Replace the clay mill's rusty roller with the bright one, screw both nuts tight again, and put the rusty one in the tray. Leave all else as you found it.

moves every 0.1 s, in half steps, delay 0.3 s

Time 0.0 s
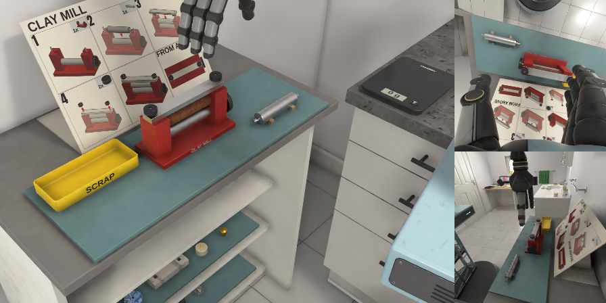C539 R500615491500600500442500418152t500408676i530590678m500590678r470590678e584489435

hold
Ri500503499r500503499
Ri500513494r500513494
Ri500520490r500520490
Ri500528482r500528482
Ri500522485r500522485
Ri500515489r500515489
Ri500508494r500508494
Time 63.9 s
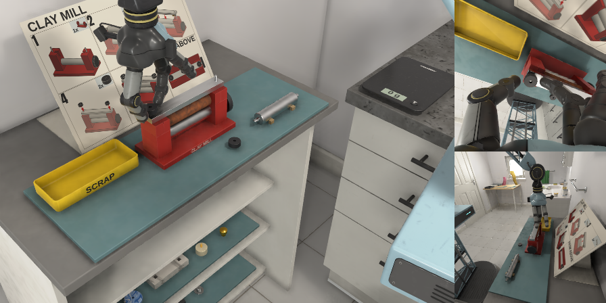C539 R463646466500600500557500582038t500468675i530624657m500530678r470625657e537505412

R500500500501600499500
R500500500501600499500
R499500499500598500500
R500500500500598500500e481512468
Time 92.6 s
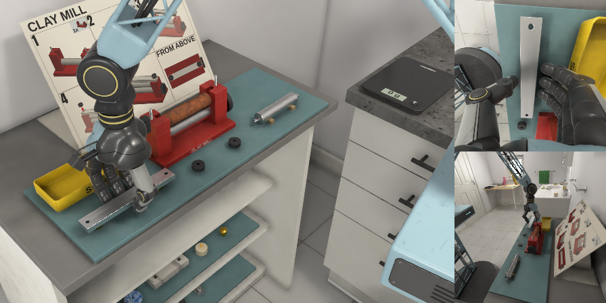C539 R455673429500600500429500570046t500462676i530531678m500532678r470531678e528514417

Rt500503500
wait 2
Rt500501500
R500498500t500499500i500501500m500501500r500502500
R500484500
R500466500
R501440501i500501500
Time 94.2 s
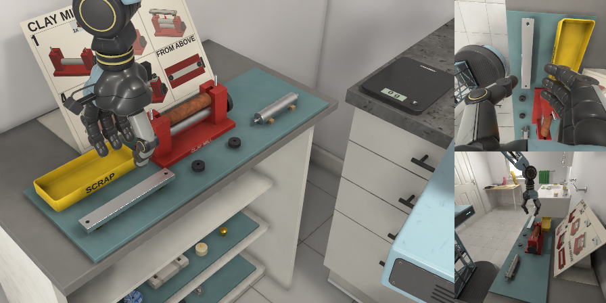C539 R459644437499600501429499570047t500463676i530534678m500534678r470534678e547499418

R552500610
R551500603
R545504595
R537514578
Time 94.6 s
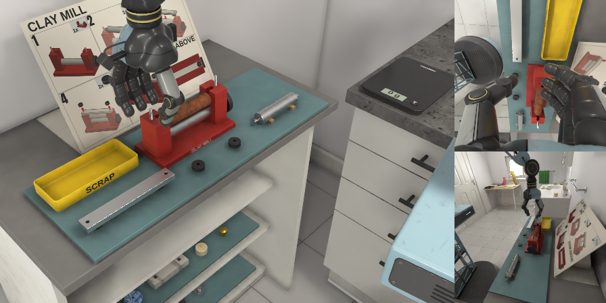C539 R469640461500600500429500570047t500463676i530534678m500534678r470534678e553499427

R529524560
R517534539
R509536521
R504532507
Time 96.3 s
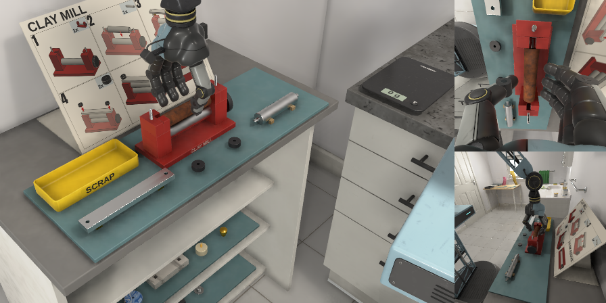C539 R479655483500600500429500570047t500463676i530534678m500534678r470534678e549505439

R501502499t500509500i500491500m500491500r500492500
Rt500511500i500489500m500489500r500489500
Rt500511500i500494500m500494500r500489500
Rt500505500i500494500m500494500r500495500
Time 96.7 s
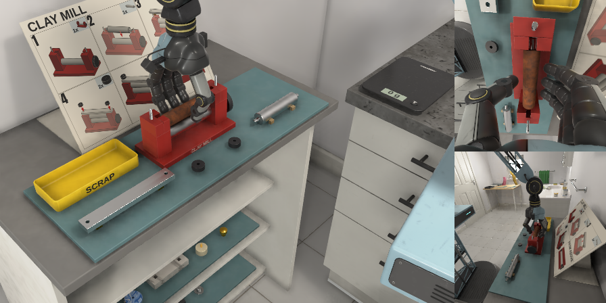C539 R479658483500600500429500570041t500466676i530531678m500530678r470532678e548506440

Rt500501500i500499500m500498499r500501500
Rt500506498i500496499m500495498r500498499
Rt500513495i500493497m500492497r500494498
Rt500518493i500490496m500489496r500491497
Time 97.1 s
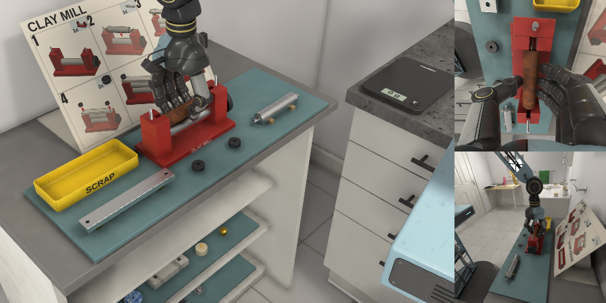C539 R480658483500600500429500570027t500474676i530524679m500524679r470524678e548506440

R500498500i500491497
R500490500i500490497m500489497r500491498
R501480501
R501464501
R501454501
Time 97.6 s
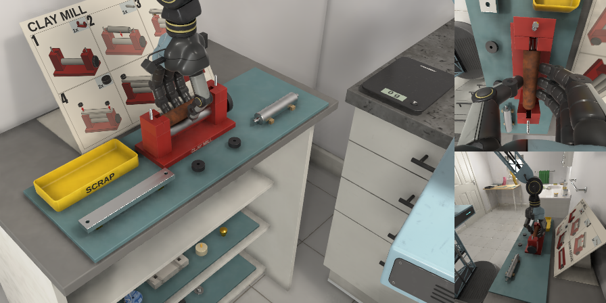C539 R480658483500600500429500570024t500476675i530523678m500523678r470523678e548506440

R500442500
R501436499
R500442500
R500458500
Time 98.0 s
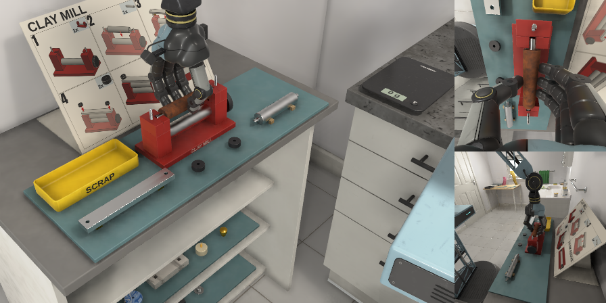C539 R480651483500600500429500570024t500475675i530523678m500523678r470523678e552503437

R500478500
hold
hold
hold
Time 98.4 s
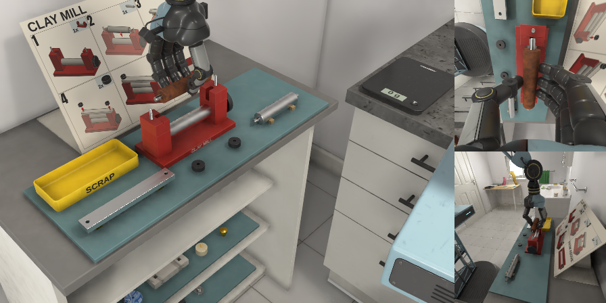C539 R480641483500600500429500570024t500475675i530523678m500523678r470523678e556499434

R486496491
R471496478
R447494462
R432494448
R411492438
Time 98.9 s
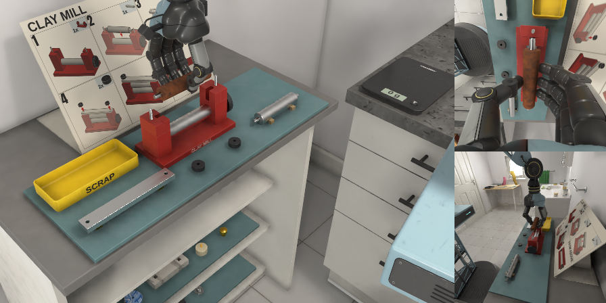C539 R478640482500600500429500570024t500475675i530523678m500523678r470523678e555500434

R397492429e448526483
R390490425e444530481
R392492423
R395500426
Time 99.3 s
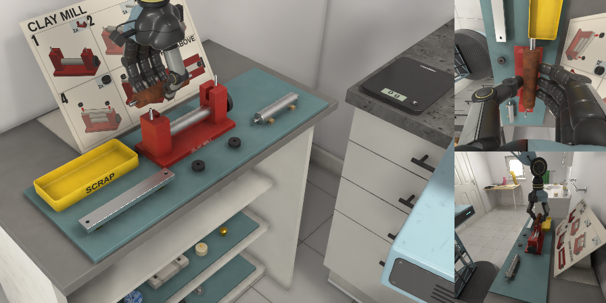C539 R463639471500600500429500570024t500475675i530523678m500523678r470523678e546504430

R400514429
R420542444
R445566459
R471578478501498501500
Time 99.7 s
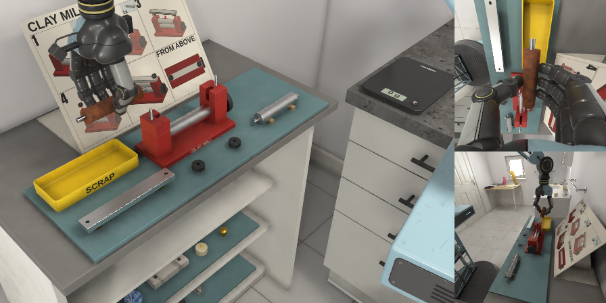C539 R441639455500600500429500570024t500475675i530523678m500523678r470523678e534511425

R489574494
R500560500
R503548503
R504534502499500501500
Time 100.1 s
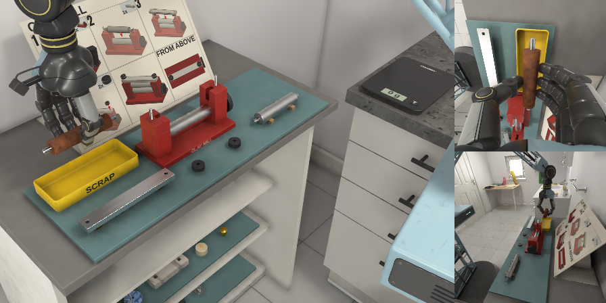C539 R431652448501600501428500570024t500475675i530523678m500523678r470523678e523521424

R501522501
R501508501
hold
hold
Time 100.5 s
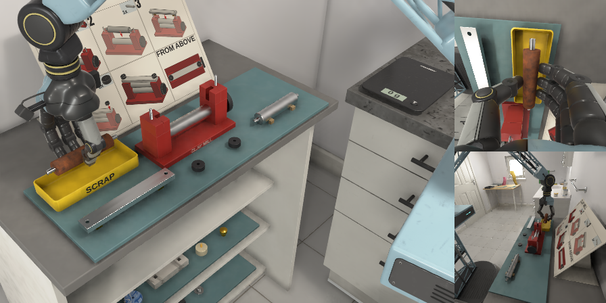C539 R431662448500600500428500570024t500475675i530523678m500523678r470523678e521524425

hold
R501510499
R503522497
R503530497
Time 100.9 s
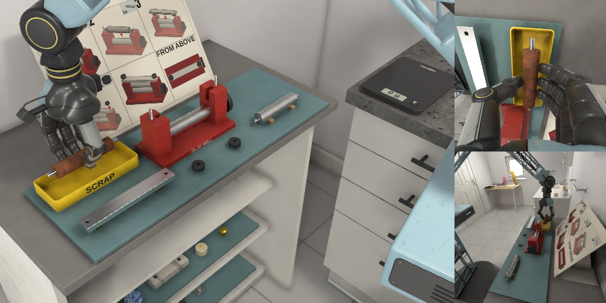C539 R431663448500600500428500570024t500475675i530523678m500523678r470523678e521524425

R503526500
R501518501
R500514500t500512496i500493498m500492497r500493497
Rt500504498i500498499m500497499r500498499
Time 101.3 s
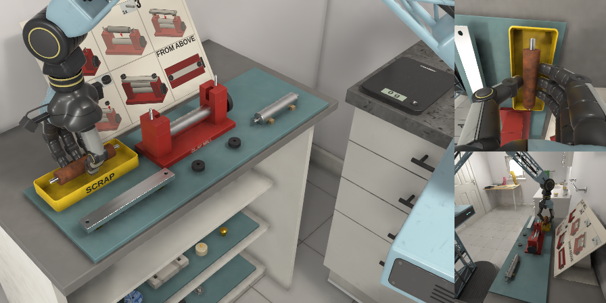C539 R431668447500600500428500570024t500475675i530523678m500523678r470523678e519527426

Rt500499500i500501500m500501500r500501500
hold
Rt500499500i500501500m500501500r500501500
Ri500501500m500501500r500501500
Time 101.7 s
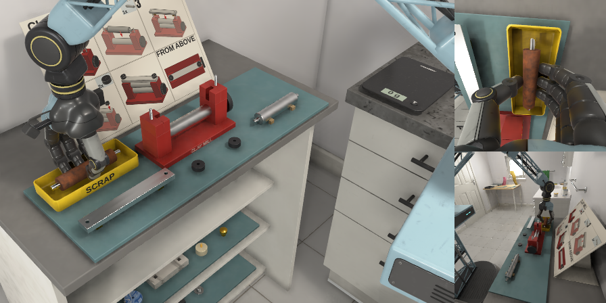C539 R431670447500600500428500570026t500474675i530524678m500523678r470523678e518528426

Rt500497500i500503500m500504500r500503500
Rr500503500
hold
Rt500497501r500502500
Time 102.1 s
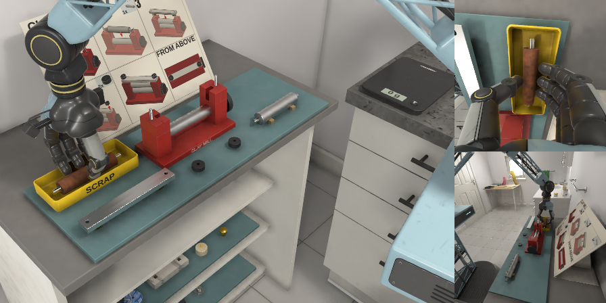C539 R431670447500600500428500570028t500474675i530525678m500525679r470525678e518528426

Rr500502500
Rt500496501m500502500
Rm500503500
Rt500495501r500503501
hold
R500500500t500494501i500502500m500505501r500504501
R501486501t500489501i500506500m500509501r500508501
R501468501t500484501i500508500m500512500r500512500
R501440501t500484501i500507500m500511500
R504416502t500494500i500504500m500503500r500503500
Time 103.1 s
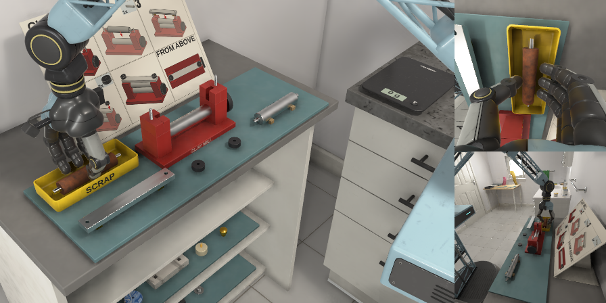C539 R431670447500600500428500570031t500473675i530527678m500527678r470527678e518527426

R518398510t500501500m500498500r500499500
R539392521t500505500
R567410539r500498500
R590436552
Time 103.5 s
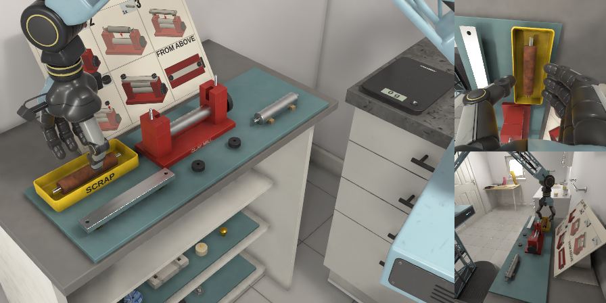C539 R432656448500600500428500570056t500458676i530535678m500538678r470537678e525519424

R606466565
R611484568
R615496567
R615500567
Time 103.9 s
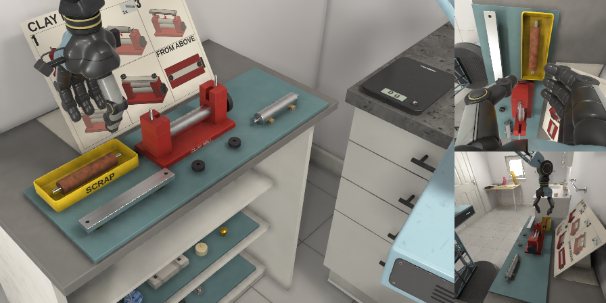C539 R446640456499600501428499570049t500463676i530535678m500535678r470535678e540506426

R615500567
R615498567
R615496567
R618496567
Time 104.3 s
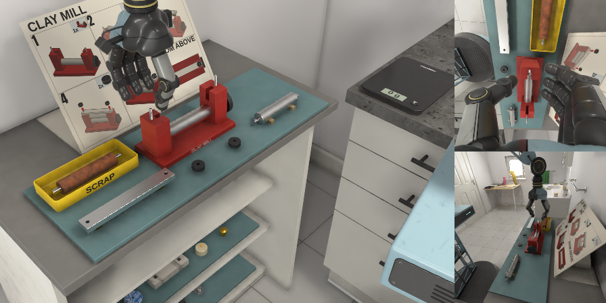C539 R469639470499600500428499570049t500463676i530535678m500535678r470535678e554499430

R617496566500502497500
R616498564
R613500564
R611502566
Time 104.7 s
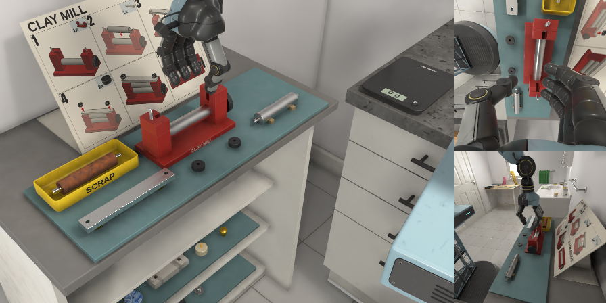C539 R493638484499600500428499570049t500463676i530535678m500535678r470535678e566494432

R610516564500500500500
R603534560e533504538
R582558549e516516549
R558576536
